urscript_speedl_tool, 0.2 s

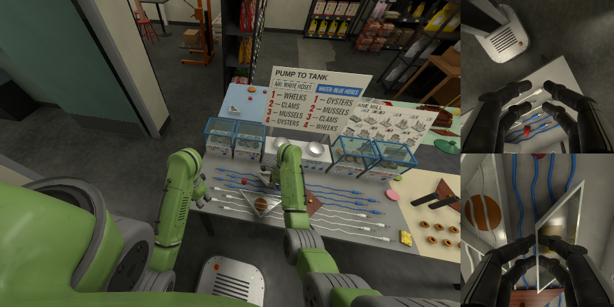R 228 751 372, 0 100 0, 19 0 98, 0, tips 19 -6 145, 18 6 145, -18 6 145, -18 -7 145. L -123 635 251, 0 100 0, -72 0 70, 16, tips 18 16 147, 18 -16 146, -18 -16 146, -18 16 146. Base. Camera 1656, 0 80 60, 100 -1 0

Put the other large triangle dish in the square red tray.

speedl(in_tool([0.001, -0.001, -0.079, 0.00, 0.00, 0.00]), a=5) # right
rq_move(255) # right
set_thumb([0.000, 0.000, 0.000]) # right
set_index([0.000, 0.000, 0.000]) # right
set_middle([0.000, 0.000, 0.000]) # right
set_ring([0.000, 0.000, 0.000]) # right
speedl(in_tool([0.000, 0.000, 0.000, 0.00, 0.00, 0.00]), a=5) # left
rq_move(223) # left
set_thumb([0.000, 0.000, 0.000]) # left
set_index([0.000, 0.000, 0.000]) # left
set_middle([0.000, 0.000, 0.000]) # left
set_ring([0.000, 0.000, 0.000]) # left
set_base([0.000, 0.000, 0.00])
